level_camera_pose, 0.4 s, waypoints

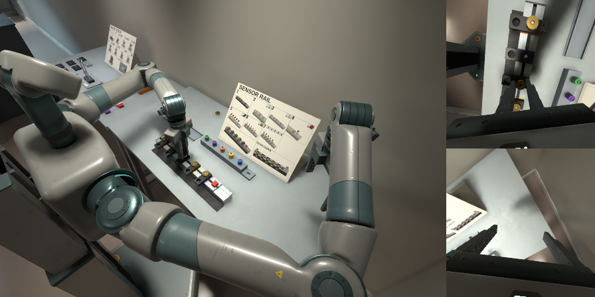R 275 570 395, 0 100 0, 7 0 -100, 128. L -186 735 691, -1 100 0, 45 1 89, 27. Base. Camera 814, -1 71 70, 100 1 0
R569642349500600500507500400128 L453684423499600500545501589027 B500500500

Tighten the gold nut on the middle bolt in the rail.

L454684423500600500567500574042
